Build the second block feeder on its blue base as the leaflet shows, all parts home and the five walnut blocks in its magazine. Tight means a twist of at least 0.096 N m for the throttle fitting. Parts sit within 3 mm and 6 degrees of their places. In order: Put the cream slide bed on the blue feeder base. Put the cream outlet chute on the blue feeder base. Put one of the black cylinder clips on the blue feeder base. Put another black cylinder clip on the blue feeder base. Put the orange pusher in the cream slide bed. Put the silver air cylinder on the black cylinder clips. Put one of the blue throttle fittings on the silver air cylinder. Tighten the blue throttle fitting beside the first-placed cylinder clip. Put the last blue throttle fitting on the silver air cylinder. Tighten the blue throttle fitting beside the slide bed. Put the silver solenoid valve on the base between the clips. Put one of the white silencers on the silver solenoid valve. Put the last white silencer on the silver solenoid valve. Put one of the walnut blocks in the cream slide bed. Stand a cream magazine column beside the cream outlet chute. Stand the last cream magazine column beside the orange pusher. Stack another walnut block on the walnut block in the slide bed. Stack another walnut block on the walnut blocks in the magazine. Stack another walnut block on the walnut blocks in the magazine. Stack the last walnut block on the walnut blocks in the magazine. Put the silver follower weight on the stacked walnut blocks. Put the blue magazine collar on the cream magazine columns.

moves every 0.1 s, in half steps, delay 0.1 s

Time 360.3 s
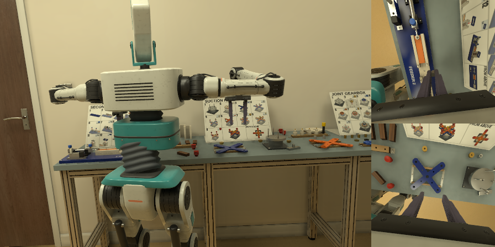C511 R569570597500600500600500498060e592517528 L401582623501600499502501600012e330517596

L402500478
L403500472
L405500464e473482373
Re500502500 L405502462
L405500462e498486376
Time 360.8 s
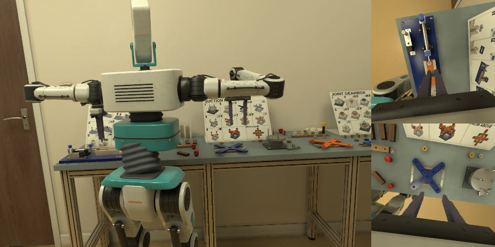C511 R569570597500600500600500498060e592518528 L374582614501600499502501600012e321510562

Re500494498 L409500454
L417504444e518494380
L427510437
L441522437
L465530459
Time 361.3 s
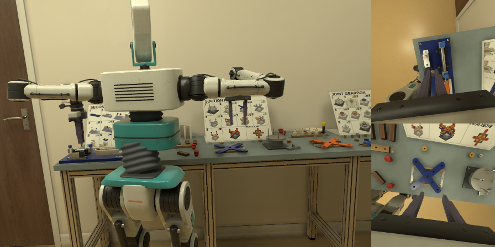C511 R569570597500600500600500498060e592518528 L353585599501600499502501600012e326507530

L488534484
L498524498
L500510502e498508500
hold
L500500500
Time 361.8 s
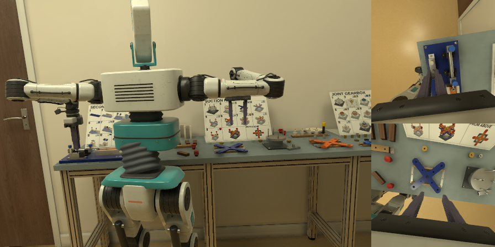C511 R569570597500600500600500498060e592518528 L351590597500600499502501600012e327507528

hold
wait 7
L498500502
L498502502
L498504500
L500506500
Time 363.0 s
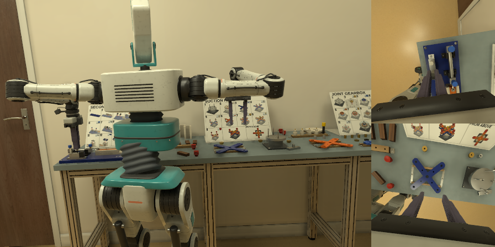C511 R569570597500600500600500498060e592518528 L351590598500600499502501600012e327507529

L500506500
L500508498
L498510498
L498510500
L498510500
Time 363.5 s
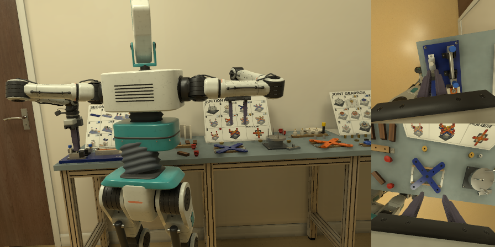C511 R569570597500600500600500498060e592518528 L351592597501600499502501600012e327507529

L500510500
L500510500
L498512500
L498502500
hold
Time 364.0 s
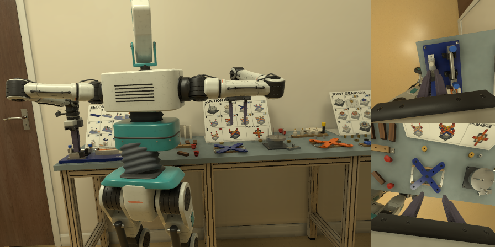C511 R569570597500600500600500498060e592518528 L351593598500600499502501600012e327507529

hold
L498502500
hold
hold
L500500500
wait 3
L500500500500500500518
hold
hold
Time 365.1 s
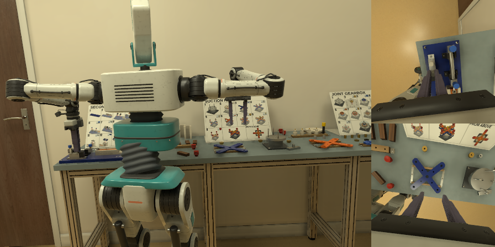C511 R569570597500600500600500498060e592518528 L351593598500600499502501600012e327506529

hold
hold
hold
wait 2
L498488500
L498470500
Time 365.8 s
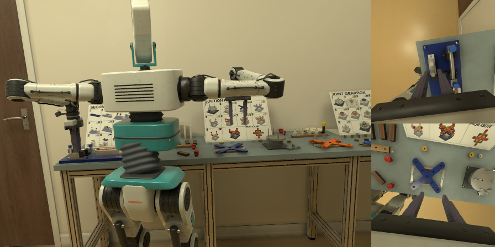C511 R569570597500600500600500498060e592518528 L351592598500600499502501600030e327506529

L496450504
L490438512
L479442530e492506514
L469452545
L463456553
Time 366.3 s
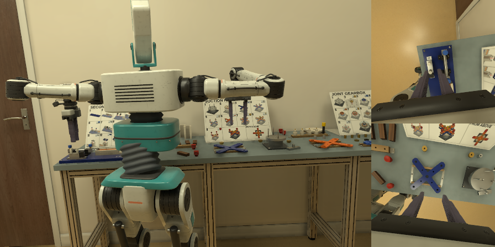C511 R569570597500600500600500498060e593519528 L346577604500600499502501600030e326507531

L463460553
L471468541
L480480524
L492490510
L498498502
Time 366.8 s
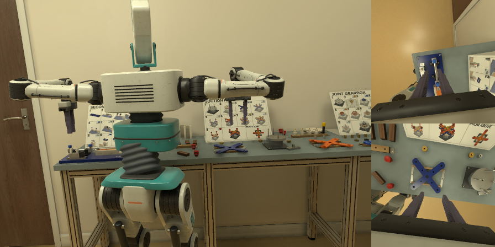C511 R569570597500600500600500498060e593519528 L340570613501600499502501600030e323507540

hold
hold
L522500504502504500514
L550502509502506500500
L574504513500510500500e489510542
Re500496498 L590506516498512500500
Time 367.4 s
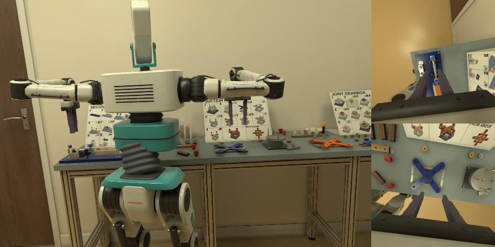C511 R569570597500600500600500498060e592518528 L347570614500600500505500600030e322508544

L596508518500512500500
L598508516500512498500
L600504516500512498500
L598506516500512498500
L598506516500514498500
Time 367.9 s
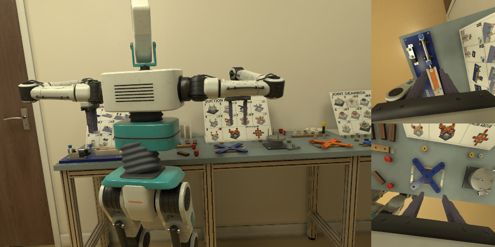C511 R569570597500600500600500498060e592518528 L374572618500600499517501598044e321512569

L598504516502514498500
L598506514502512498500
L598508512500512498500
L598512500500514500500
L596514486500516500500
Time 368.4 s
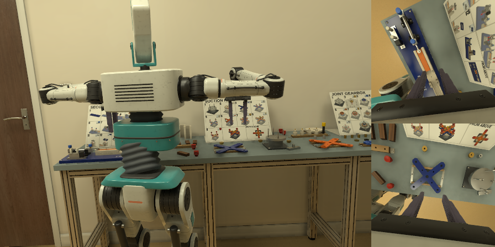C511 R569570597500600500600500498060e592518528 L402574622500600500529500596044e333519601

L598512478500516498500
L598512476500516498500
L598514478500516498500e592516580
L598514480500516498500
L598514480500516498500
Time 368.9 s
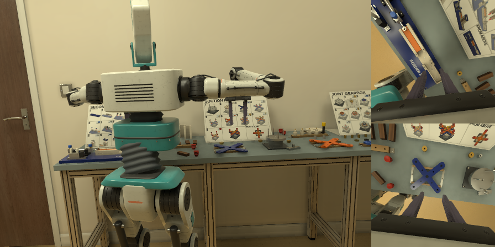C511 R569570597500600500600500498060e592519528 L428578616500600500544500590044e358525624

L598514478500516498500
L598514478500516498500
L598512478500516498500
L598512478500516498500
L596514478500516498500
